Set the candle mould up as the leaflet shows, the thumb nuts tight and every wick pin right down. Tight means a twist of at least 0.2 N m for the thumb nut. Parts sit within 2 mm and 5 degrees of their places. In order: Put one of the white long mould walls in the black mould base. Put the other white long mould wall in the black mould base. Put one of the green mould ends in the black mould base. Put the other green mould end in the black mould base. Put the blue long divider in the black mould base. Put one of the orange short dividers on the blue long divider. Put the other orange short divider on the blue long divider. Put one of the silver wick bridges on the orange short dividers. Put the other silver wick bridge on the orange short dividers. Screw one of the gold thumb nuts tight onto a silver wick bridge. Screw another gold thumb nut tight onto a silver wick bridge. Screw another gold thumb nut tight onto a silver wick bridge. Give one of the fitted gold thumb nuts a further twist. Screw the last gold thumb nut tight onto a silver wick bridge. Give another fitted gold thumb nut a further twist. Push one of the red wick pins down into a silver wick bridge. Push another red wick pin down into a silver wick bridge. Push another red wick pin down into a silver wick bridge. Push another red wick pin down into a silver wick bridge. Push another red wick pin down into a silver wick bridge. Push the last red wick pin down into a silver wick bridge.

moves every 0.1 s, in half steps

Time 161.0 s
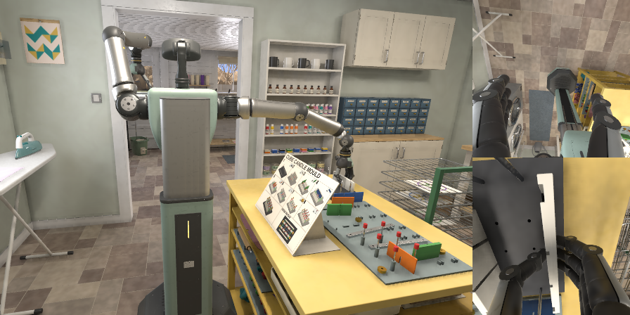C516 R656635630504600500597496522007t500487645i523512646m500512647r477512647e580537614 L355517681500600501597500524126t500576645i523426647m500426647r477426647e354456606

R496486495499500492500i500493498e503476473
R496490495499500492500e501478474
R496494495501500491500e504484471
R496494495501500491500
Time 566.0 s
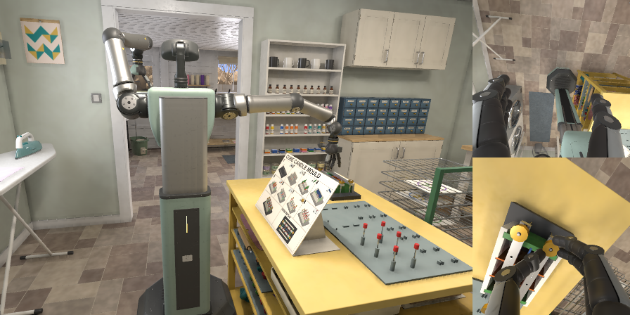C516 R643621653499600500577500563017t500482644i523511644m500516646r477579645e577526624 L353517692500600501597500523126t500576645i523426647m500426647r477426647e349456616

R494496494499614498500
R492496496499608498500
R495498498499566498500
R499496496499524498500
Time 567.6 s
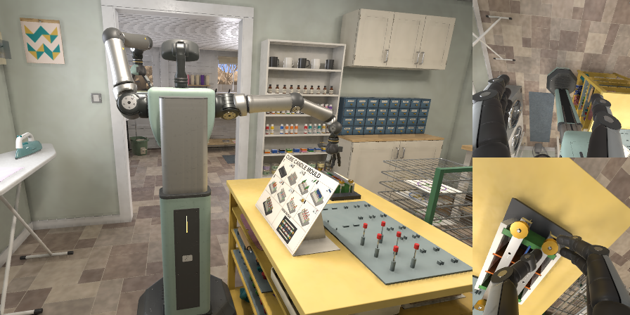C516 R644621653500600501557499582030t500475645i523520645m500523646r477584642e577525625 L353517692500600501597500523126t500576645i523426647m500426647r477426647e349456616

R501498504501388502500i500505501r500513491
R499498504501386502500r500511492
R498498505503386501500r500508494
R495498504503388501500
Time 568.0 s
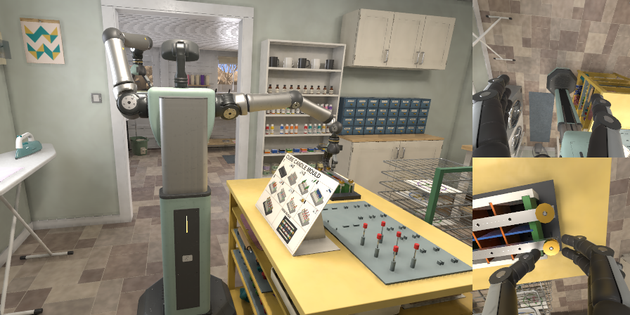C516 R644621655498600501477498597034t500474645i523525646m500525646r477600631e576522628 L353518693500600501597500523126t500576645i523426647m500426647r477426647e349456616

R495496504503388501500
R492496503500388500500
R492498503500390500500
R492498501503388501500
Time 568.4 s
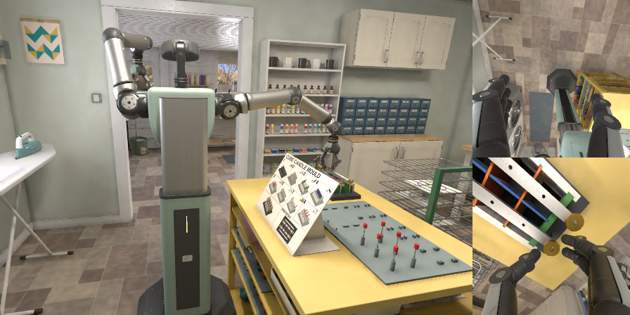C516 R643621656497600499412497547034t500474645i523525646m500525646r477602629e575517630 L353517692500600501597500523126t500576645i523426647m500426647r477426647e349456616

R491498499503388501500
R490498497503388501500
R492496495503388501500
R492496495503390501500
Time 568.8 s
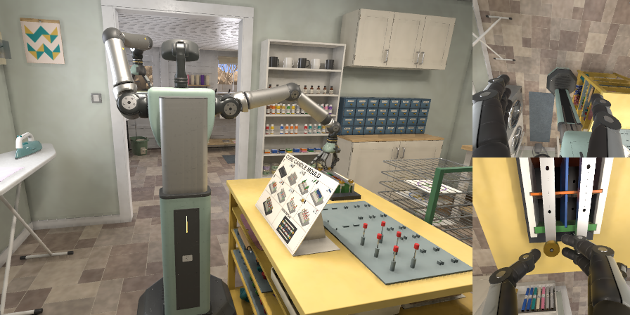C516 R642621656497600498406496465034t500474645i523525646m500525646r477602629e573513633 L353517692500600501597500523126t500576645i523426647m500426647r477426647e349456616

R492496495503390501500
R493496492501390502500
R494498489500390500500
R497498491503388501500
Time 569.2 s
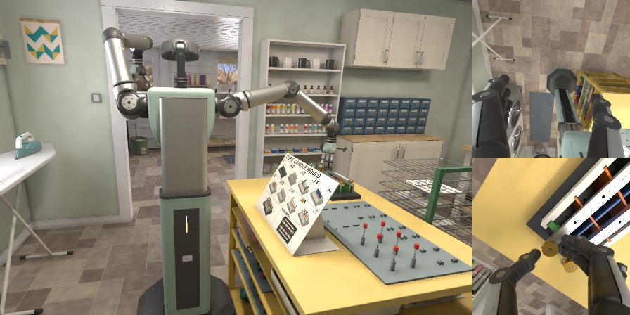C516 R641621655498600497463496407034t500474645i523525646m500525646r477602629e571510637 L353517692500600501597500523126t500576645i523426647m500426647r477426647e349456616

R498498490503388501500
R498498490503388501500
R500498489503388501500
R501498491503396501500
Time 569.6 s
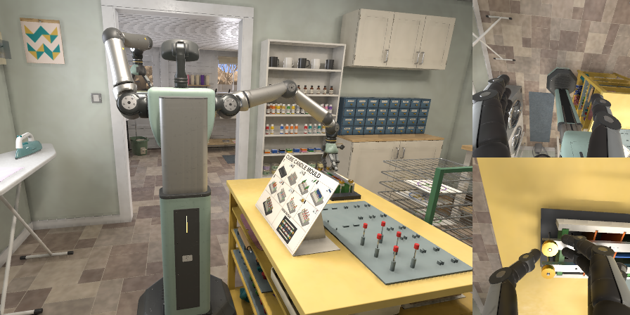C516 R641621653499600497545498411034t500474645i523525646m500525646r477602629e570510642 L353517692500600501597500523126t500576645i523426647m500426647r477426647e349456616

R500498494503436501500
R499498496500478500500
hold
hold
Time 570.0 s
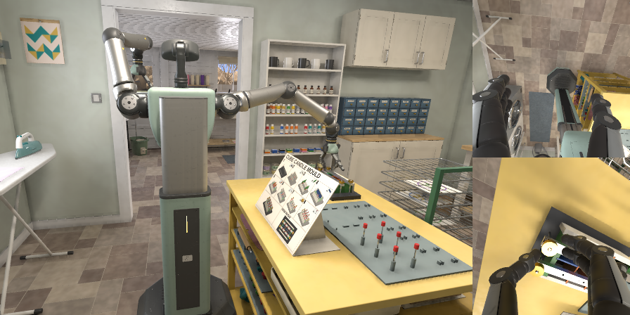C516 R641621653500600497568498427034t500474645i523525646m500525646r477602629e570511643 L353517692500600501597500523126t500576645i523426647m500426647r477426647e349456616

Rt500502500i500499500m500499500
R500498500502500499500t500506500i500495500m500495500
Rt500509500i500492500m500492500
Rt500510500i500489500m500489500
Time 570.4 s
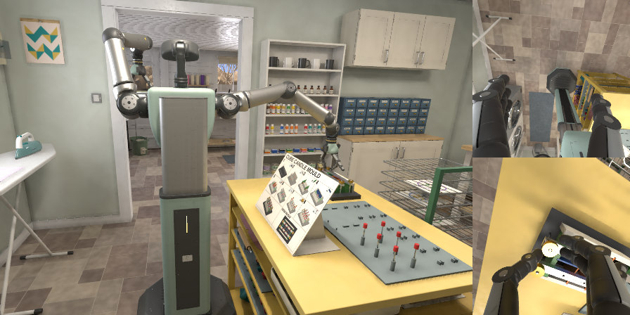C516 R641621653500600498568499427024t500479645i523520646m500520647r477602629e570511643 L353517692500600501597500523126t500576645i523426647m500426647r477426647e349456616

Rt500503499i500498500m500498500
Rt500506498i500498499m500497499r500498502
Rt500508496i500498498m500496497r500494505
R499498496500508500500i500496498r500492506
